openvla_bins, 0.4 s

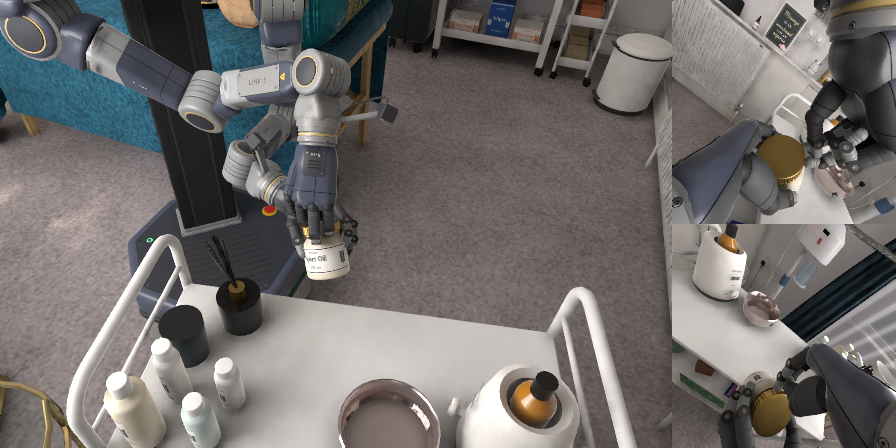R -20 9 785, -1 73 69, -10 68 -72, 0, tips 13 61 110, 22 47 120, 7 59 125, -10 43 56, -22 42 51. L -19 36 815, 20 84 -50, -98 15 -14, 60, tips 7 -10 123, 21 -83 125, 4 -88 125, -12 -87 122, -28 -80 109. Camera 1287, 1 -72 -69

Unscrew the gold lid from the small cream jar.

128 128 128 128 128 128 0 125 104 144 131 148 137 129 144 140 128 126 136 128 126 135 128 128 128 128 128 128 120 131 128 127 128 127 129 128 128 128 128 128 128 128 129 128
